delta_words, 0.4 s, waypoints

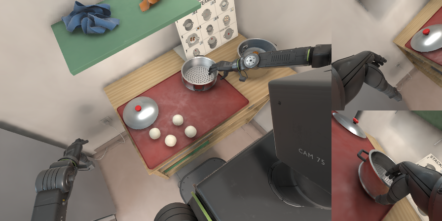R 192 720 565, -28 95 12, -88 -31 37, 57, tips 13 6 104, 17 76 105, 3 76 105, -11 76 102, -23 76 91. L -388 585 128, -4 100 8, 41 9 -91, 81, tips 13 10 103, 18 -89 104, 3 -90 105, -11 -90 102, -24 -88 86. Base. Camera 793, -11 89 45, 99 13 0

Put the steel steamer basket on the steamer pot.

R right 1 down 38 tipaway 0 close 31t500516498i500489500m500491500r500492500l500493500 L right 0 tipaway 0 B500500500
